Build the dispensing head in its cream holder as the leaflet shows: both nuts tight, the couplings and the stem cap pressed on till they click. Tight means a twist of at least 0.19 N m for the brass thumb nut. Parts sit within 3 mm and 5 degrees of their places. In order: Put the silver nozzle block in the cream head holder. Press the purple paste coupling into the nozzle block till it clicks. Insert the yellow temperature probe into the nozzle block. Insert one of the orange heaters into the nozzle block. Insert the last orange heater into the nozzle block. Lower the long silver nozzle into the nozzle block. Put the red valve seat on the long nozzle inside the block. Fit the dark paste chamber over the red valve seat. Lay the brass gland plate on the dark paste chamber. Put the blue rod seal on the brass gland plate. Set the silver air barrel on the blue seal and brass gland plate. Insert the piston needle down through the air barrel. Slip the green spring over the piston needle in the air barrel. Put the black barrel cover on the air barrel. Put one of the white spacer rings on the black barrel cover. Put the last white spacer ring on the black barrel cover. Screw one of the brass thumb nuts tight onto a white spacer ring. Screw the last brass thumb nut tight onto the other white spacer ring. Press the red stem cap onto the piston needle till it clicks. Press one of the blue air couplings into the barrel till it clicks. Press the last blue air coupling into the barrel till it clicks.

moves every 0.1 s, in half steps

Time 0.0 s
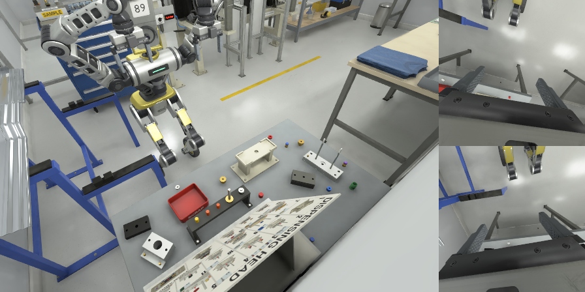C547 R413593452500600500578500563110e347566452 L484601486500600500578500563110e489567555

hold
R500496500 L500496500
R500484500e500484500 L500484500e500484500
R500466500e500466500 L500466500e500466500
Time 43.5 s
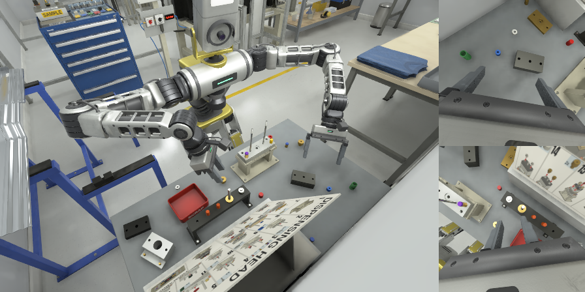C547 R494634345539592493483500401037e402586360 L589658376482582445405500531109e612602476

R472506484500538500500
R476510483500538500500
R481512481499538498500
R487514479499538498500
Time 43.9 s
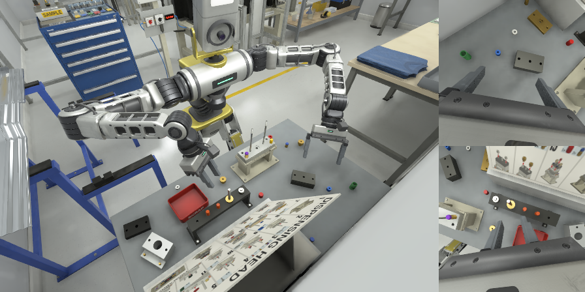C547 R489636341536592482456500410037e398589362 L589658376482582445405500531109e612602476

R490518476499538498500
R496522474498538501500
R502528472498538501500
R507530470499536498500
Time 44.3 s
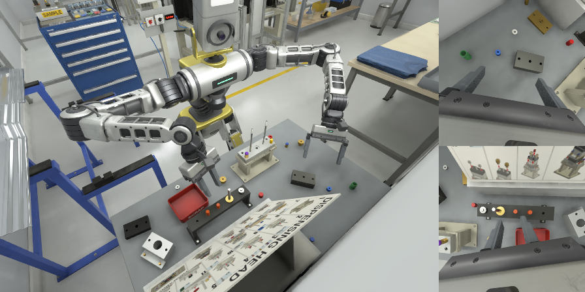C547 R489641336530591472433499426037e400589361 L589658376482582445405500531109e612602476

R513532469499536498500
R514530470497534499500e532502475
R512524477497526499500
R506516487499516498500
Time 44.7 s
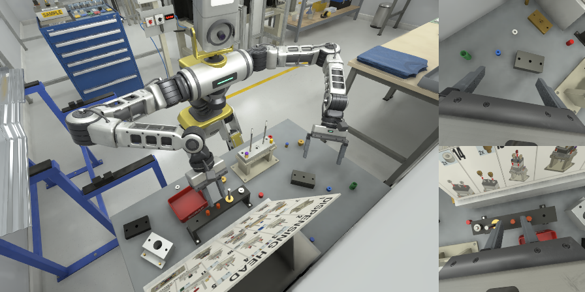C547 R491647330525591466419500441037e406588357 L589658376482582445405500531109e612602476

R505506494
R501502497
hold
hold
R500518500500500500488
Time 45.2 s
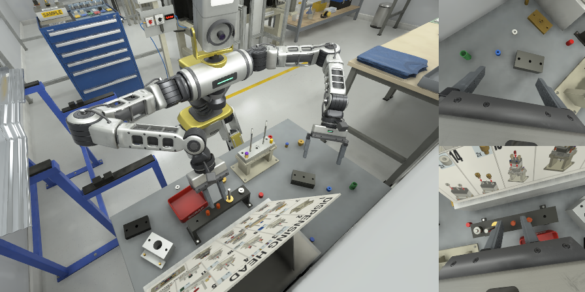C547 R492648330524590465417500444037e407588356 L589658376482582445405500531109e612602476

R500536500
R500542500
R500534500
R501520502
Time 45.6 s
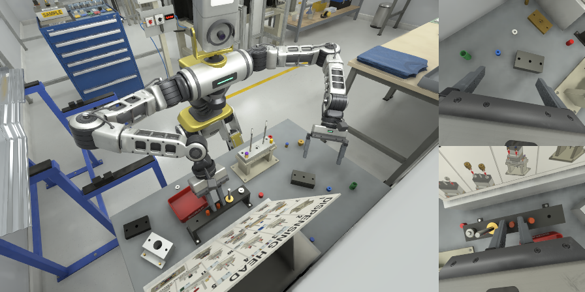C547 R492655330524591465417500444025e408591355 L589658376482582445405500531109e612602476

hold
R500500500
hold
R500500500500500500476
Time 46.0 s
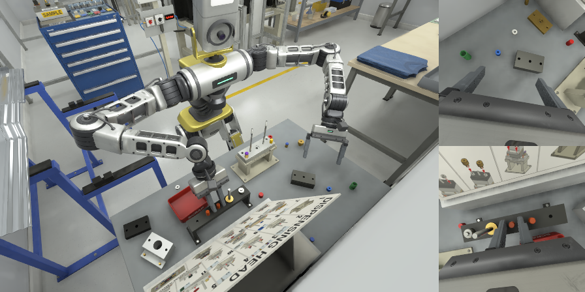C547 R492656330524590465417500444025e408591355 L589658376482582445405500531109e612602476

R500500500
hold
hold
R500496500
R500482500
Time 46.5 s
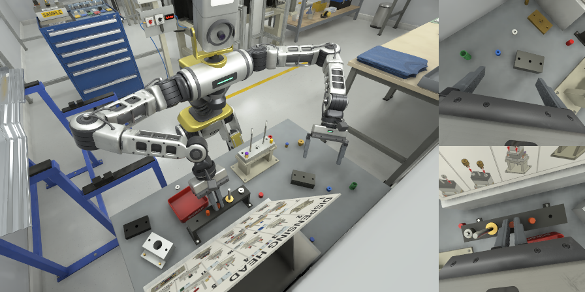C547 R492655330524591465417500444011e408591355 L589658376482582445405500531109e612602476

R499464503
R492450513
R483444531
R481444559
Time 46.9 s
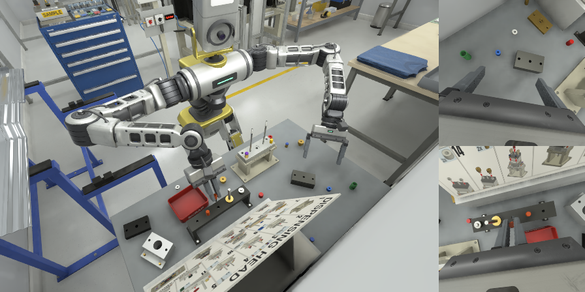C547 R489645334524590465417500444011e405590357 L589658376482582445405500531109e612602476

R486450580
R506452591
R527456590e539446490
R547458588e568426483
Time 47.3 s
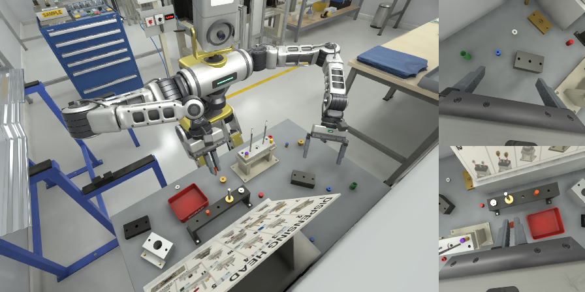C547 R490636351524590464417500444011e406584358 L589658376482582445405500531109e612602476

R556460585e585420483
R560460584e594420491
R562460581
R562460581
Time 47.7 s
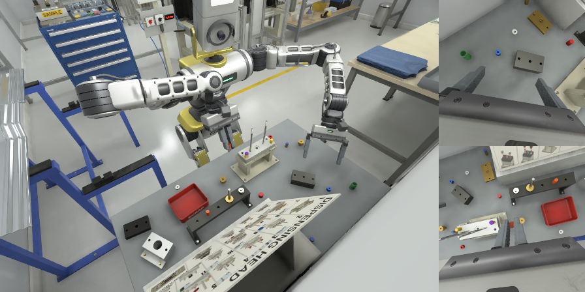C547 R504626371524590464417500444011e425567356 L589658376482582445405500531109e612602476

R562462583
R562464583e599434536
R563468585
R565474584
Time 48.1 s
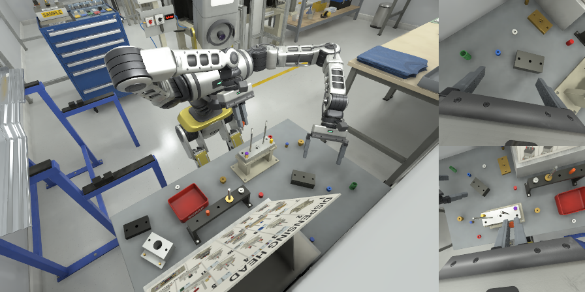C547 R515619386524590464417500444011e446553363 L589658376482582445405500531109e612602476

R565482584
R566496582
R568514575500500500500
R564546543
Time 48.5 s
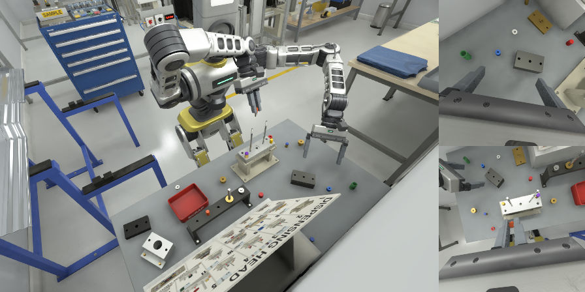C547 R530619406523590464417499444011e467547375 L589658376482582445405500531109e612602476

R557574507
R545588475
R534586462e538534488
R522568464e525526488
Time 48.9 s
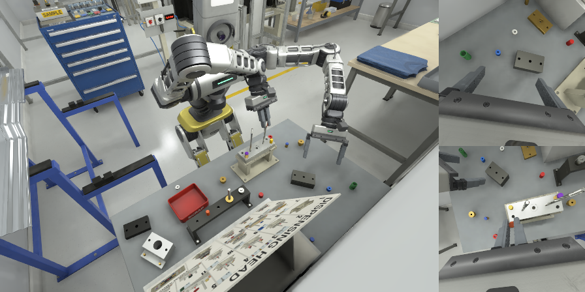C547 R539637401523591465417499444011e480553376 L589658376482582445405500531109e612602476

R514548472
R506526486
hold
hold
hold
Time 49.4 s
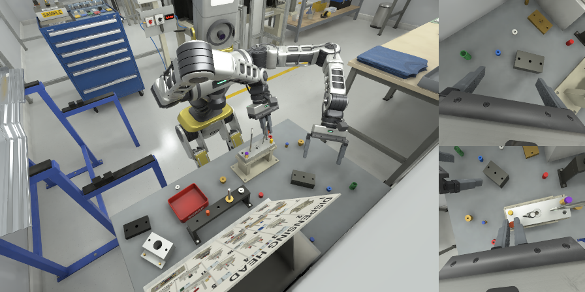C547 R541642399524591465417500444011e483556374 L589658376482582445405500531109e612602476

R500506500
R500514500
R500522500
R500524500
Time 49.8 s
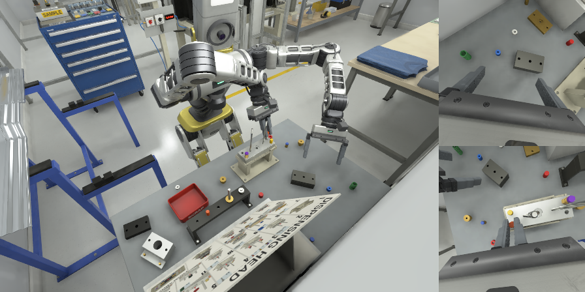C547 R541644399524591465417500444011e484557374 L589658376482582445405500531109e612602476

R500524500
R500522500
R500514500
hold
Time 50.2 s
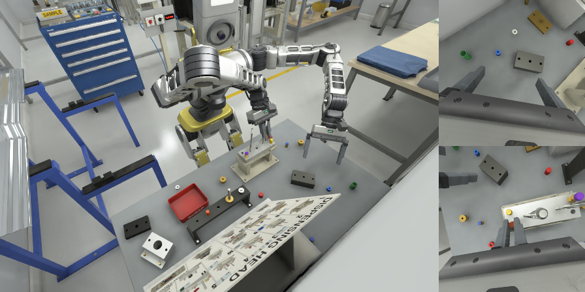C547 R541648399524590465417500444011e486559374 L589658376482582445405500531109e612602476

hold
R500502500500500500512
hold
hold
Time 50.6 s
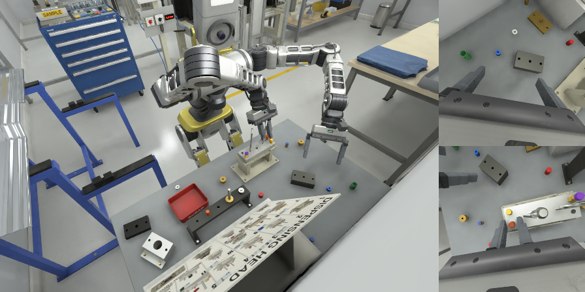C547 R541649399524590465417500444022e486559374 L589658376482582445405500531109e612602476

hold
R500490500
R500472500
R489456512
R471448534503498501500
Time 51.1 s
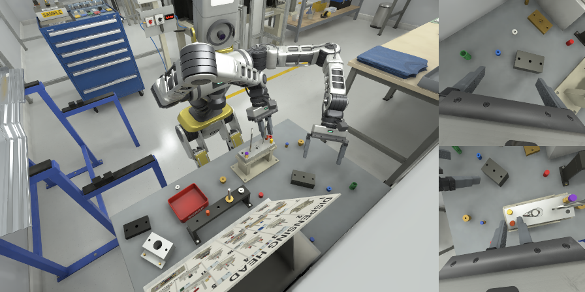C547 R540643400524591465417500444023e484557374 L589658376482582445405500531109e612602476

R448454533503494503500
R425466509503492503500
R416482472505492503500e410490461
R420498441506492505500e394506445
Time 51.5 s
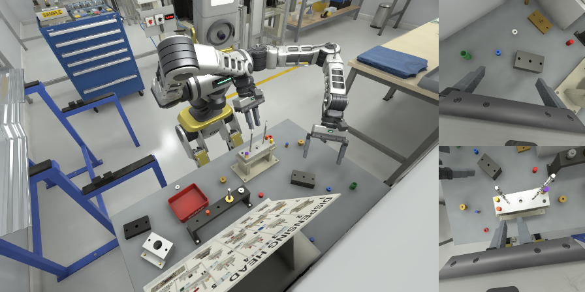C547 R526636401524592468420500440023e470552370 L589658376482582445405500531109e612602476

R429506422506492505500
R432508417503494503500
R432508417503494503500
R434508418501494504500
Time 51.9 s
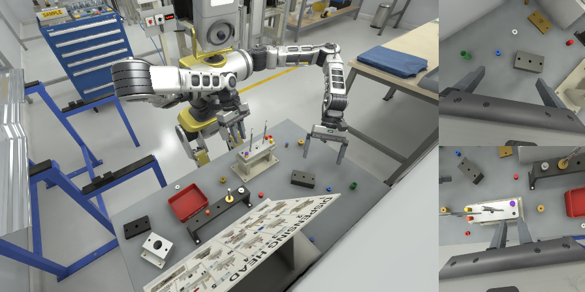C547 R513637386524593472423500436023e444560358 L589658376482582445405500531109e612602476

R434508418501494504514e374554486
R433508416503494503500e376562500
R433508416503494503500e381568508
R433508416501494504500e392570518
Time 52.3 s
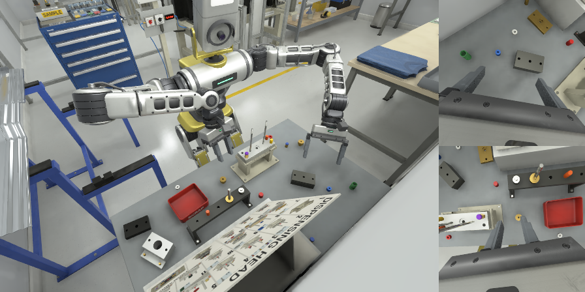C547 R499639368523594476426500432037e417573356 L589658376482582445405500531109e612602476

R433508416501494504500e405570526
R433506416503494503500
R437506413503494503500
R440510412501494504500
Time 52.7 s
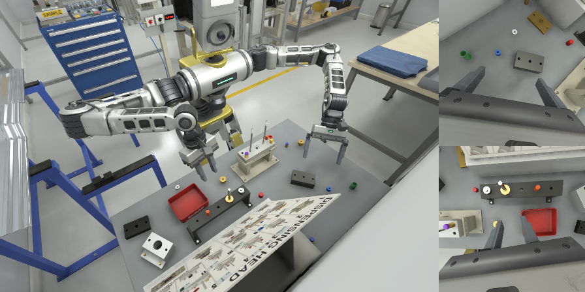C547 R485640350522595479430501429037e399588362 L589658376482582445405500531109e612602476

R458518408502494506500
R489526405502494506500
R515528415501494504500
R531526438501496502500
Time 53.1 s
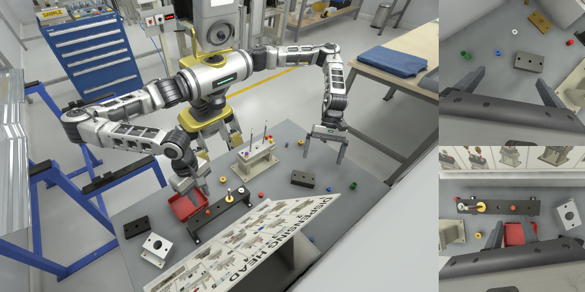C547 R480646329520596483434500425037e400591361 L589658376482582445405500531109e612602476

R530518463
R519506486498498501500
hold
R502498499
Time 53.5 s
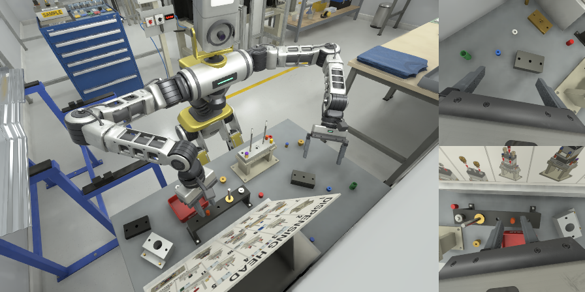C547 R484648324519597483435500424037e405589357 L589658376482582445405500531109e612602476

hold
R502510499
R501528502
R499538503e499520496
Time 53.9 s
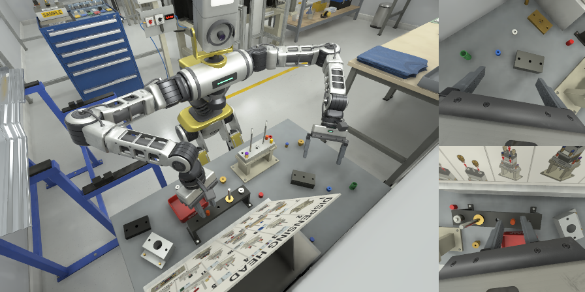C547 R484650324520597483435500424037e405589357 L589658376482582445405500531109e612602476

R498538501e497522497
R500528500e503518495
Re501508497
R500504500
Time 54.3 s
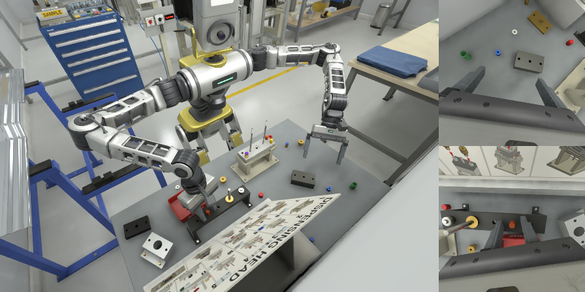C547 R484656324520597483435500424037e405593356 L589658376482582445405500531109e612602476

hold
hold
R500500500500500500464
hold
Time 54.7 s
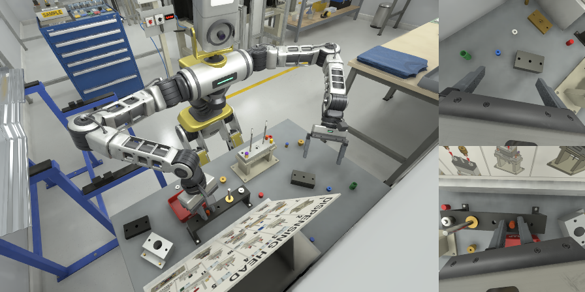C547 R484656324520596483435500424011e405593356 L589658376482582445405500531109e612602476

hold
hold
R500490500
R500474500
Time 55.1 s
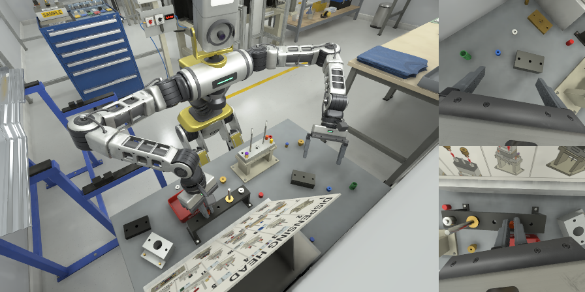C547 R484656324520597483435500424010e405593356 L589658376482582445405500531109e612602476

R500454500
R501438502
R508426512
R518420530e511468501
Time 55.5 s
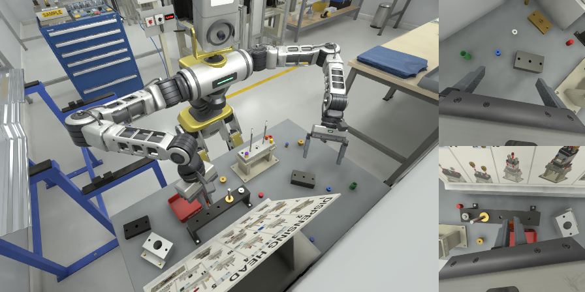C547 R485641326520596483435500424010e404590357 L589658376482582445405500531109e612602476

R532434553
R542460573
R548484584
R551498587502500499500
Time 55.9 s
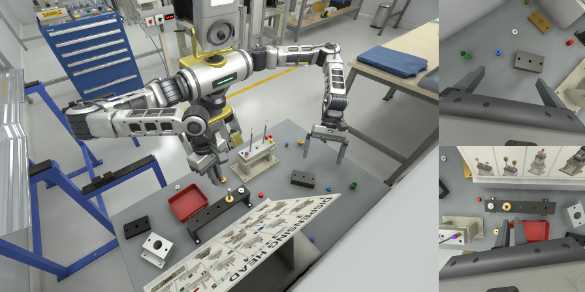C547 R493634342519596482435499424010e409584356 L589658376482582445405500531109e612602476

R551504589e548464487
R552506591e557458488
R551504589
R551504589
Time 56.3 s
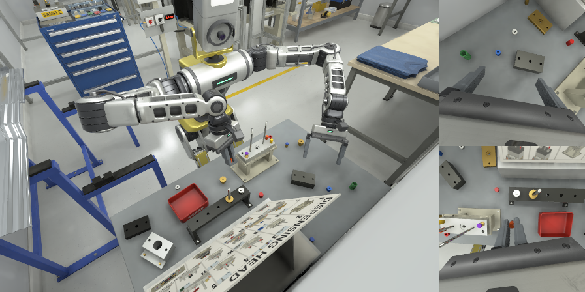C547 R504635361520596483435500424010e422575353 L589658376482582445405500531109e612602476

R551506589
R551512589
R543524576e587470502
R532536555e572482502
